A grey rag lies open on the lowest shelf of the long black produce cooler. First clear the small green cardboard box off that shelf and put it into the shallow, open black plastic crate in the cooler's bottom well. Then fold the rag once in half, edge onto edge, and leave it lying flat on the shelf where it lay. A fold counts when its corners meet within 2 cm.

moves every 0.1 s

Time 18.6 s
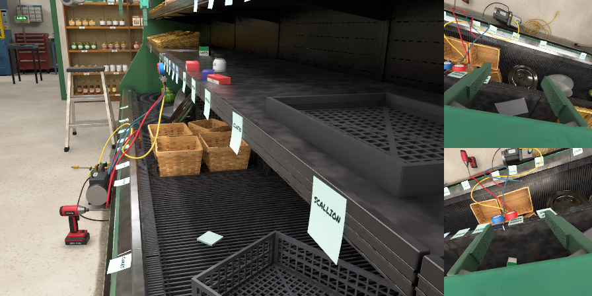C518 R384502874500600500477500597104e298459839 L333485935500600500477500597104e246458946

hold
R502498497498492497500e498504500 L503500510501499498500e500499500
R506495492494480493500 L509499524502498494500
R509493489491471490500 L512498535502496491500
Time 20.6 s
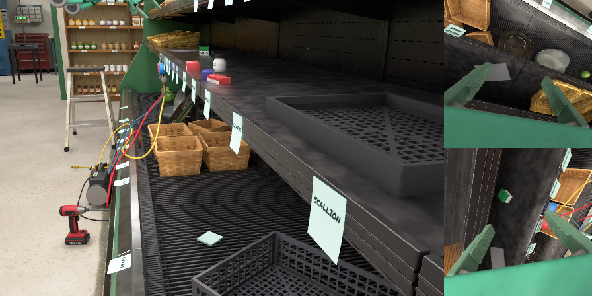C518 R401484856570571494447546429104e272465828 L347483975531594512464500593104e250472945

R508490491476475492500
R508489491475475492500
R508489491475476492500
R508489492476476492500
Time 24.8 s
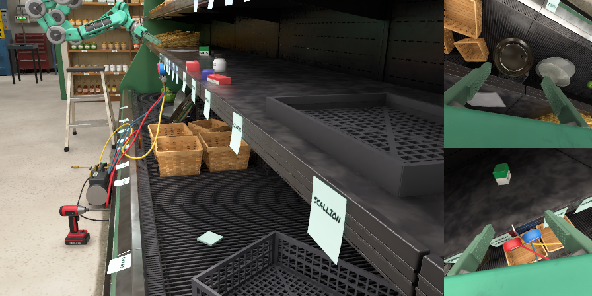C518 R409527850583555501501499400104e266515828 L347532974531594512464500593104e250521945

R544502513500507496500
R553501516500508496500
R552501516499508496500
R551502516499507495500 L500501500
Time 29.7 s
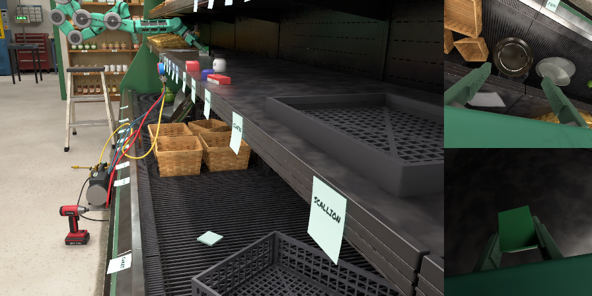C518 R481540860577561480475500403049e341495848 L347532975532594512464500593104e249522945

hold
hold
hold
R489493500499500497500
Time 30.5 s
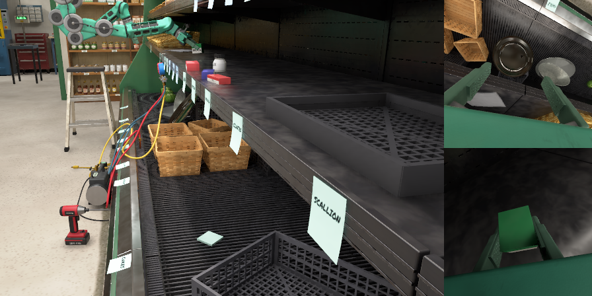C518 R468535859582554479475500403049e326507845 L347532975532594512464500593104e250522945

R450489500499499496500
R447490507499498498500
R446492513499497499500
R446494521500496501500
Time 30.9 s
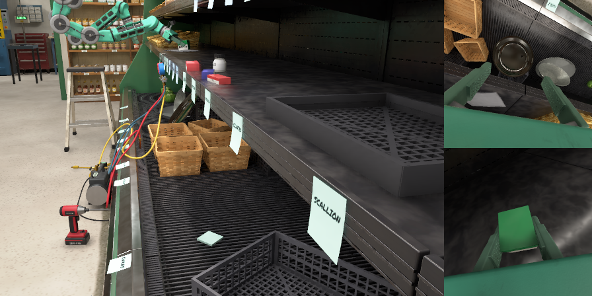C518 R449531861584550481478500402049e306516841 L347532975531594512464500593104e250522945

R447495529500495503500
R447495537500494504500
R449498541500494505500
R449498542501494505500
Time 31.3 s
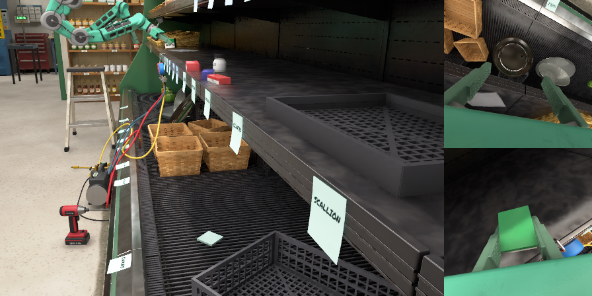C518 R424529876583554488486499401049e292518838 L347532975531594512464500593104e250522945

R449497543501494505500
R448498543501493506500
R449498542500493506500
R465499529500495504500
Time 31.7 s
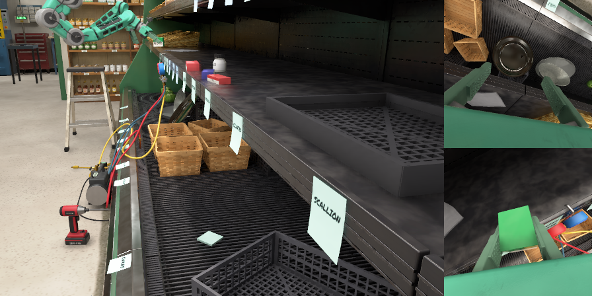C518 R403528893580560496495500400049e285517836 L347532975531594512464500593104e250522945

R484499514
hold
hold
hold
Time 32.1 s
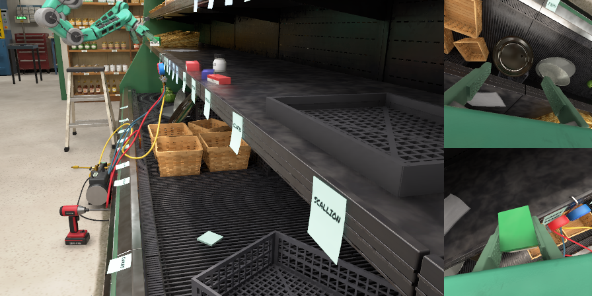C518 R400527896579561498497499400049e284517836 L347532975532594512464500593104e250522945

B499498501
R500500500 B497494502
B495488504
B493481506
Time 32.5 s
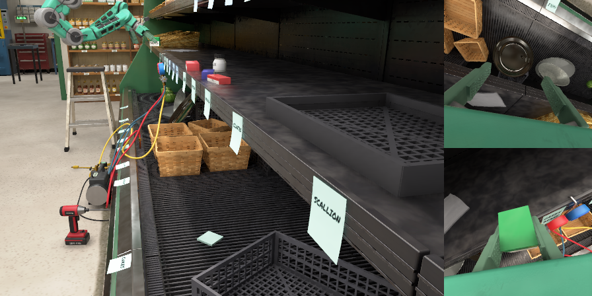C518 R399528895579561498498499400049e284517833 L346532973532594512464500593104e249522942

B490475508
B487470510
B485465511
B484460513
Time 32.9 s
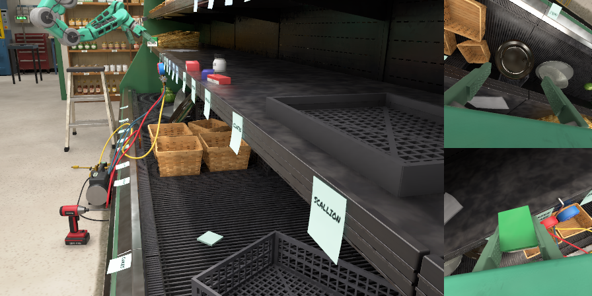C518 R397528887579561500500499400049e283517821 L342532964531594513462500592104e245522929

B482455515
B480451516
B478447517
B477444518
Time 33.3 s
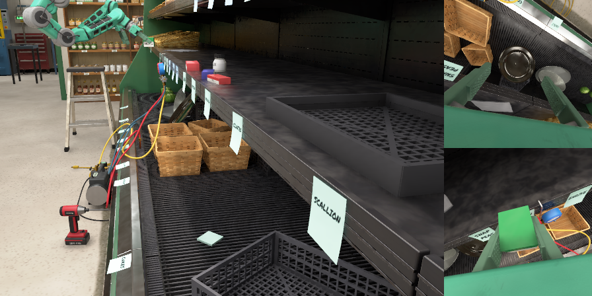C518 R394528872579561503504499400049e283517801 L336532947531594514458500591104e240522907

B476440520
B475437521
B474434522
B473432522
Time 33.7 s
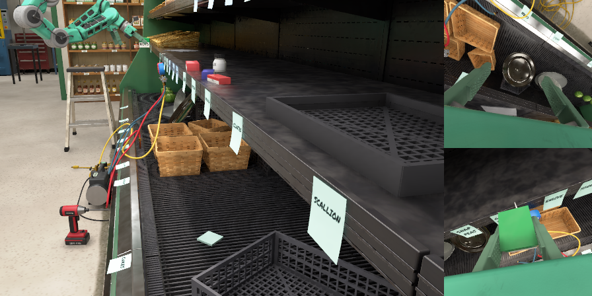C518 R390528850578561508511499401049e284517774 L328532920530594516452500588104e235522877

B473431523
B472430523
B472429523
B472429523
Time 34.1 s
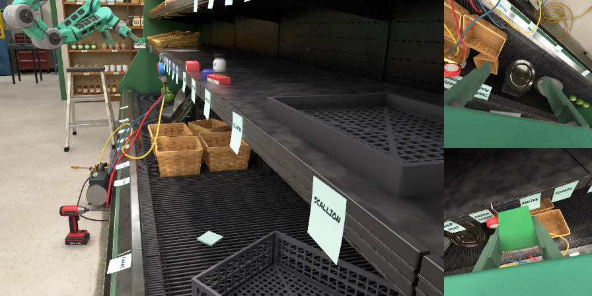C518 R388528827578561514518499402049e288517744 L321532893528594518446500584104e232522844

B472429523
B472430523
B472430523
B473432522
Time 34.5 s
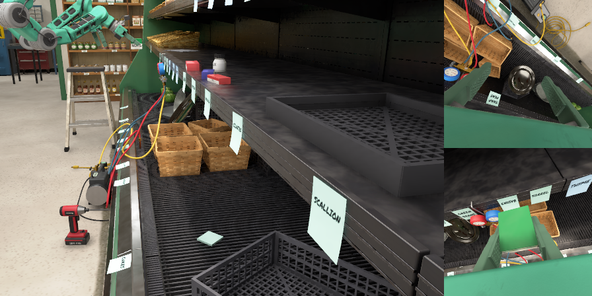C518 R388528804577561519524499403049e293517715 L316532866527594520441500580104e230522811

B474434521
B475437521
B476441520
B477444518
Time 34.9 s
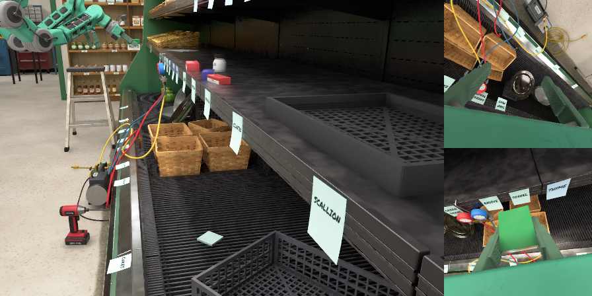C518 R389528784575561523530499405049e299517689 L314532840526594522436500577104e231522781

B479447517
B481452516
L501500501 B483457514
B484462513
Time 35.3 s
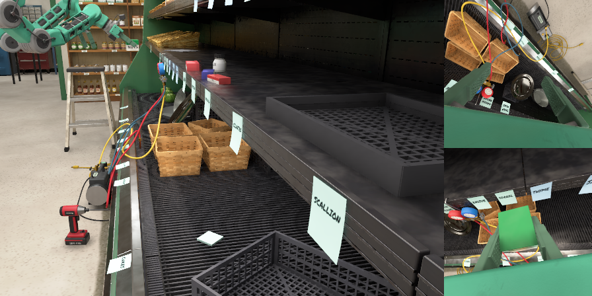C518 R390528769574561526534499406049e305517669 L313532823525594523433500574104e233522758

B486467511
B488472509
B491477507
B493483506
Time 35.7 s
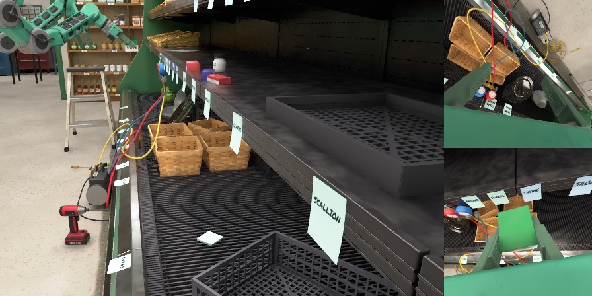C518 R391528758573561529537499407049e309517657 L313532809524594524430500572104e235522744

B495489504
hold
B499497501
B498494502
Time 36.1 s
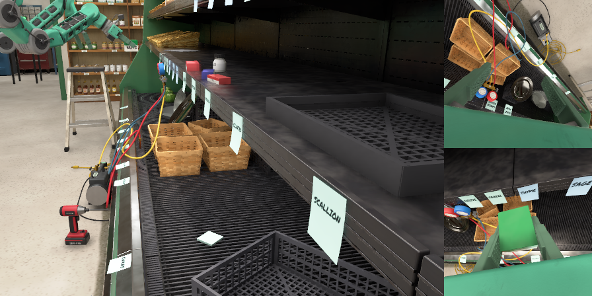C518 R392528756573561529538499407049e310517654 L312532806524594524430500571104e235522740

B495488504
B492481506
B489475508
B487469510
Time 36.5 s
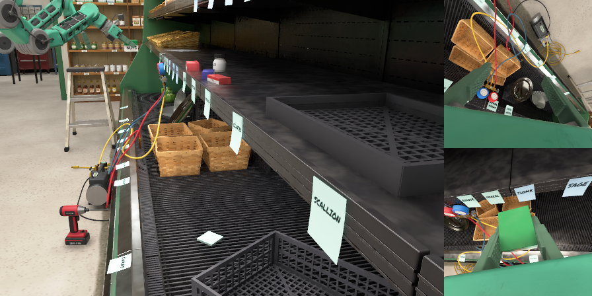C518 R392528751573561531539499408049e313517648 L312532800524594524429500570104e236522732

B486464512
B484460514
B482455516
B480450517
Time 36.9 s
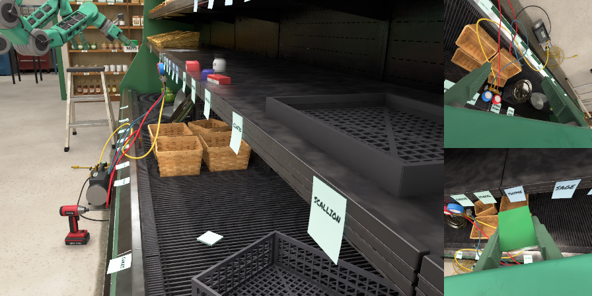C518 R395528741572561533542499409049e319517632 L313532787523594525426500568104e239522714

B478446518
B477443519
B476440521
B475437522
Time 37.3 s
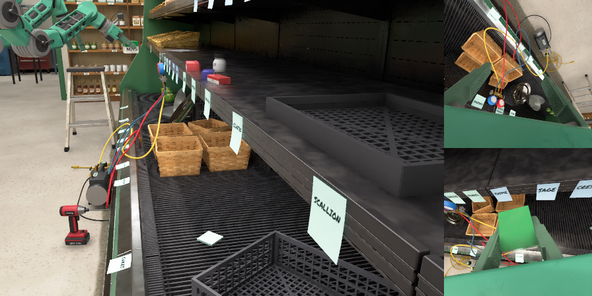C518 R398528723570561537547499412049e329517611 L314532765521594526423500564104e245522688

B473433523
B473431523
B473430523
B472428524
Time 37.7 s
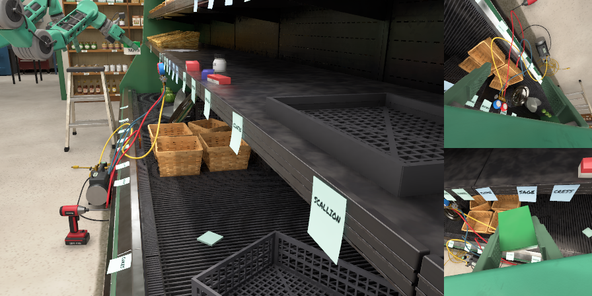C518 R404528702567561541553499415049e343517585 L318532739520594527419500559104e254522657

B471428524
B471429525
B472429525
B472429524
